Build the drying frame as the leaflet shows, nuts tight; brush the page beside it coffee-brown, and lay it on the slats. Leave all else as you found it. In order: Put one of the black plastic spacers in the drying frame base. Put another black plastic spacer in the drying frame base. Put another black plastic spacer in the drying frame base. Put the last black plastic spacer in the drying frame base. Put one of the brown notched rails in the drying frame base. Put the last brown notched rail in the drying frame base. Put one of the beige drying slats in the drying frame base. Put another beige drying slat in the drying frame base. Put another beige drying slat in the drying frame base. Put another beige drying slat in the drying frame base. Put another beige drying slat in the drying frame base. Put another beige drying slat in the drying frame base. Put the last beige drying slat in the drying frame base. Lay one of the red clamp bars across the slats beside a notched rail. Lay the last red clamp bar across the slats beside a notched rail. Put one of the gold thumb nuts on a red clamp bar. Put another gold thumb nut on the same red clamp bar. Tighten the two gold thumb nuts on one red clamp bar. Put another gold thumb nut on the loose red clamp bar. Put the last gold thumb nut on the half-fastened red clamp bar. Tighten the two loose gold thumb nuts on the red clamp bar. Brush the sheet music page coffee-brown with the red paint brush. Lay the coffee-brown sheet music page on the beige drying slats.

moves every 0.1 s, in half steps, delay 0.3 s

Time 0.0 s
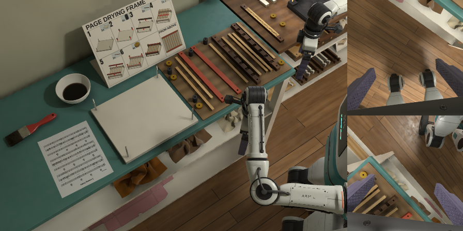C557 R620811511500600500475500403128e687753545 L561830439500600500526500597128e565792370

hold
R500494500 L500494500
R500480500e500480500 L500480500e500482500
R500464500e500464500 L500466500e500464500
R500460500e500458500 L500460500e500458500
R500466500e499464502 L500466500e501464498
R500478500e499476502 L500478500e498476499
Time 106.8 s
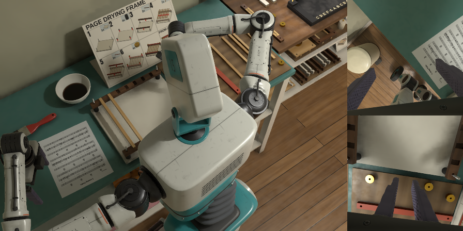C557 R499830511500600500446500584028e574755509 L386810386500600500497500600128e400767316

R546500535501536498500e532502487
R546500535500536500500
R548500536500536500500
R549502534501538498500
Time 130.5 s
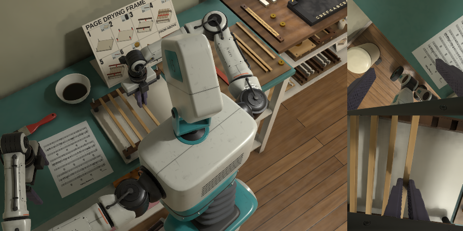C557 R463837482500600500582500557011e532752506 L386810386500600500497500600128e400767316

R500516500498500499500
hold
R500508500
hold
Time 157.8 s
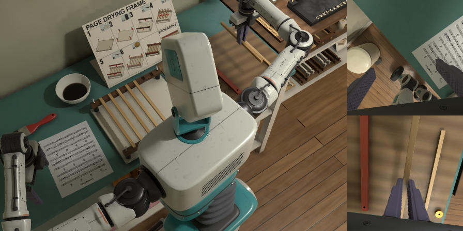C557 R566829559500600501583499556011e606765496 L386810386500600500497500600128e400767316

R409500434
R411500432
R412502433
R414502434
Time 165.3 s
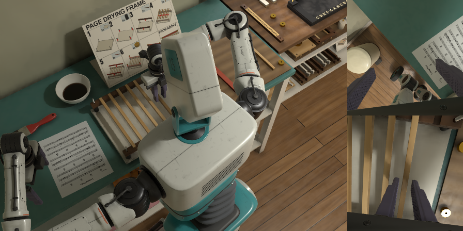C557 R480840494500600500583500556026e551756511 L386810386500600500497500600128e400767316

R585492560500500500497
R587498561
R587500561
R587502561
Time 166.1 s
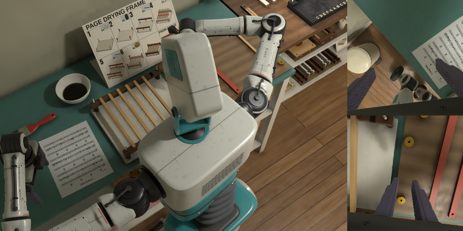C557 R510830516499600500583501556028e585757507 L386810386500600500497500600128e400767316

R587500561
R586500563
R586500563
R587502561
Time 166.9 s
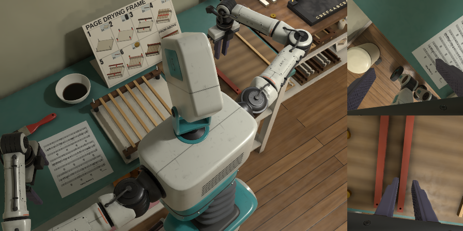C557 R547830543499600500583501556028e606765496 L386810386500600500497500600128e400767316

R586500563
R584500562e486488510 Le500502500
R580502560
R575504556
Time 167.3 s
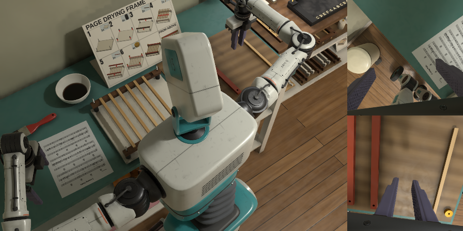C557 R566830557499600499583501556028e607766494 L386810386500600500497500600128e400767316

R556512542
R533512526
R516508513
hold
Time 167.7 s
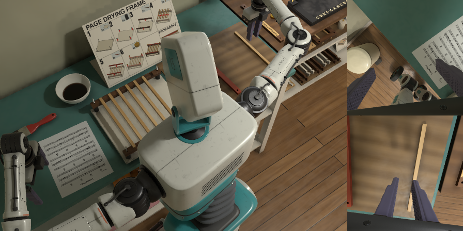C557 R584830569499600499583501556028e603763497 L386810386500600500497500600128e400767316

R499500502
hold
R499502502e500510500 Le497512505
R500514500
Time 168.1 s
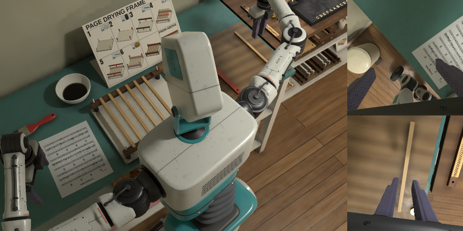C557 R588832573500600500583500556028e601763499 L386810386500600500497500600128e400767316

R500530500
R499556502
R500578500
R500584500
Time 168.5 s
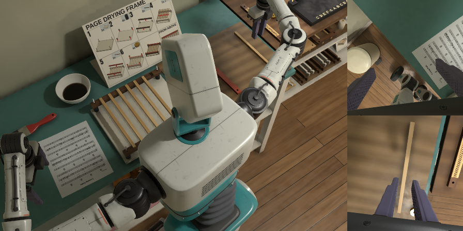C557 R588833573500600500583500556028e601765499 L386810386500600500498500600128e399769316

R500574500
R500554500
R499536502
R499518502
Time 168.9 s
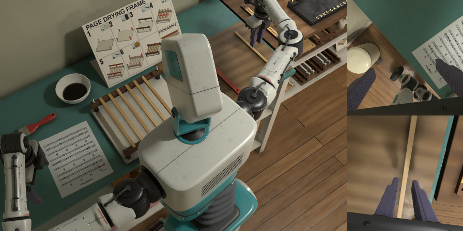C557 R588848573500600500583500556028e599768500 L386810386500600500497500600128e399769316

R500506500
hold
hold
R500500500500498500479
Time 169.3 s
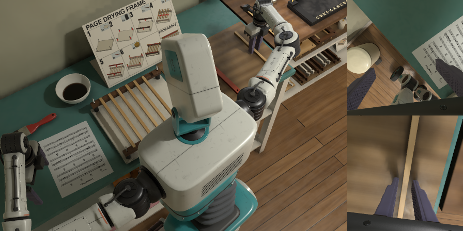C557 R588857573500600500583500556028e598771501 L386810386500600500497500600128e399769316

hold
hold
hold
hold
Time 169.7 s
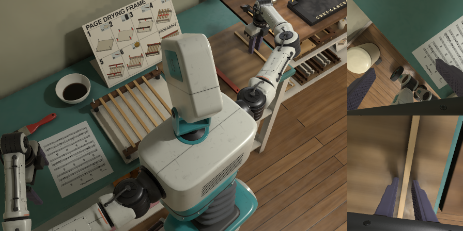C557 R588857573500600500582500557028e598771501 L386810386500600500497500600128e399769316

hold
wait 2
R500482500
R500462500
R500434500
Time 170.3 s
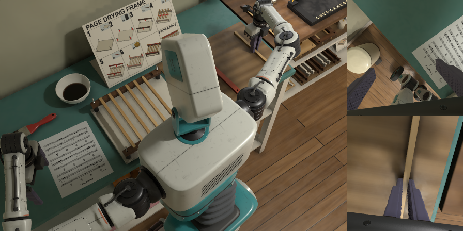C557 R588857573500600500582500557011e598771501 L386810386500600500497500600128e399769316

R497412498
R484404487
R470410476
R447434461
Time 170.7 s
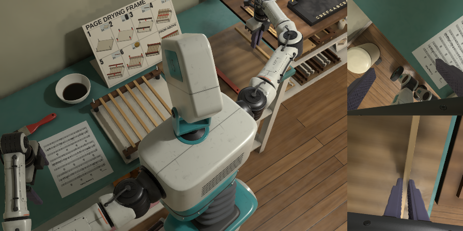C557 R588846573500600500582500557011e600769500 L386810386500600500497500600128e399769316

R427462447
R415484440
R410496437
R411502435
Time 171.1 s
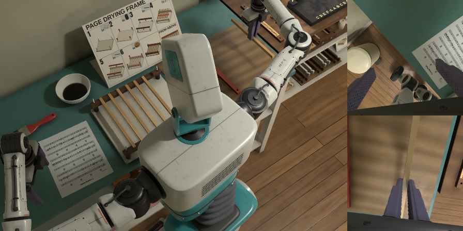C557 R579830567500600501582499557011e605766496 L386810386500600500497500600128e399769316

R409502434
R408502435
R408502435e483490511
R410502437e477488516
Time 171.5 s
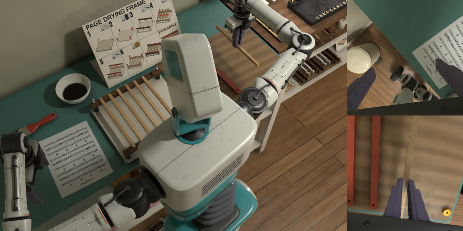C557 R561828553501600501582499557011e607766494 L386810386500600500497500600128e399769316

R411502435e474486519
R411502435
R412500438
R413500436
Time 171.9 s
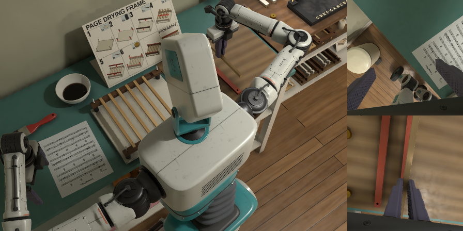C557 R542828539500600501582499557011e604765496 L386810386500600500497500600128e399768316

R413500436
R412500438499502502500e438478529
R412500438
R412500438
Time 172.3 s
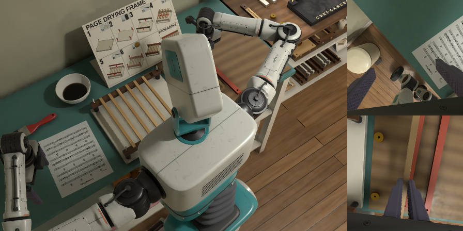C557 R523828525501600500582499557011e596762502 L386810386500600500497500600128e399769316

R414502437
R415502440
R422506444
R442512460
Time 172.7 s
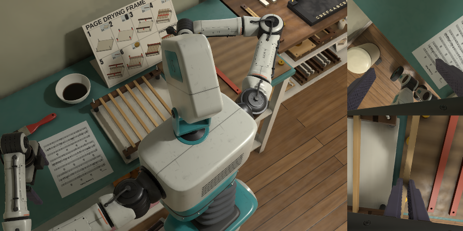C557 R504829511500600500583499556011e581758508 L386810386500600500497500600128e399769316

R465516477
R485510490
hold
hold
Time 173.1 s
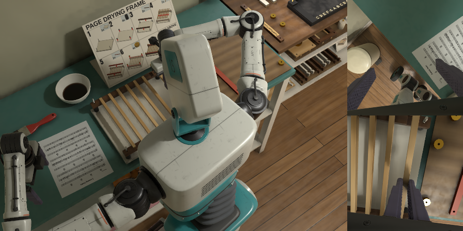C557 R489831500500600500583500556011e564756511 L386810386500600500497500600128e399769316

R502500501
hold
hold
R500510500e496496499
R500522500
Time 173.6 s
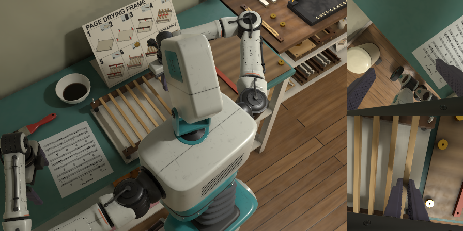C557 R488831500500600500583500556011e562757511 L386810386500600500497500600128e399769316

R499534502
R500544500
R500538500
R500526500
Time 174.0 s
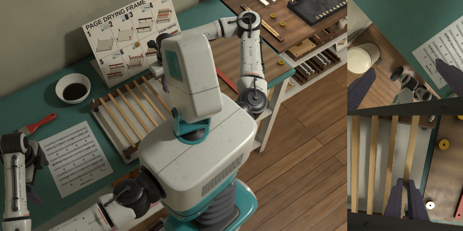C557 R488835500500600500583500556011e562757511 L386810386500600500497500600128e399769316

R500520500
R500516500
hold
R500502500
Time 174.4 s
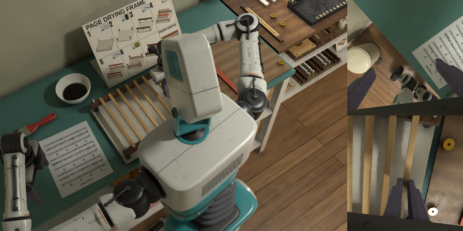C557 R488842500500600500583500556011e561760512 L386810386500600500497500600128e399769316

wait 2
R500502500501500498515
hold
R500502500500500500500
hold
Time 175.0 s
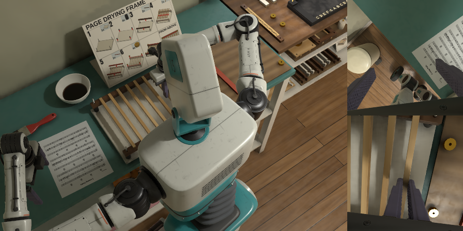C557 R488843500500600500583500556011e561761512 L386810386500600500497500600128e399769316

hold
hold
hold
hold
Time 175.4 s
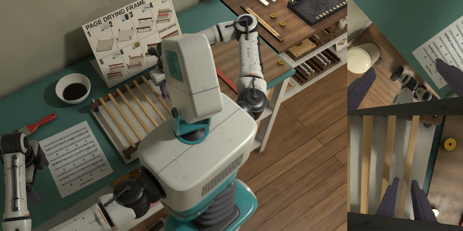C557 R488844500500600500583500556026e561761512 L386810386500600500497500600128e399769316

R500486500
R502468501500500500512
R510446511
R524436523
R545450544
R563472560
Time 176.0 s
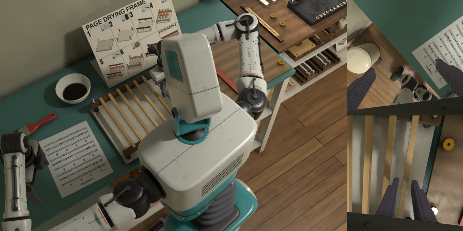C557 R488840500500600500583500556026e561760512 L386810386500600500497500600128e399769316

R572488569e572502485
R574496570e569506483
R576498571e562510481
R576498571
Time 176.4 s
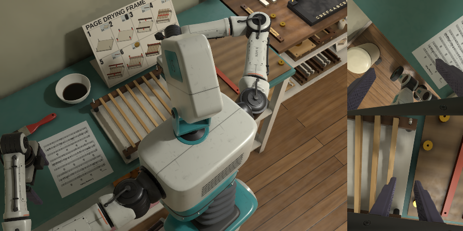C557 R497830509500600500583500556038e572758510 L386810386500600500497500600128e399769316

R571498570
R566498564
R550500547
R531500530
